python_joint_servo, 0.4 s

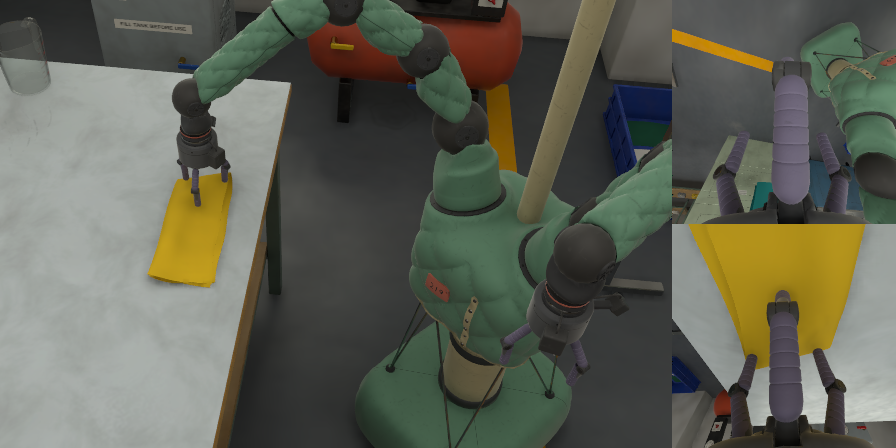R joints 32 18 16 83 -21 54 -95, 473 -501 843, 0 0 -100, 96 -27 0, 86. L joints 3 -8 3 112 -21 73 4, 369 301 1046, 0 0 -100, 0 -100 0, 102. Torso joints 96. Camera 1048 569 2027, -46 -50 -73, -77 64 4
right.servo_j([0.552, 0.310, 0.284, 1.453, -0.372, 0.938, -1.655])
right.gripper.move(0.086)
left.servo_j([0.047, -0.141, 0.055, 1.956, -0.365, 1.272, 0.064])
left.gripper.move(0.102)
torso.move(0.096)

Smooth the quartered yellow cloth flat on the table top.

right.servo_j([0.571, 0.228, 0.243, 1.473, -0.346, 1.026, -1.718])
right.gripper.move(0.095)
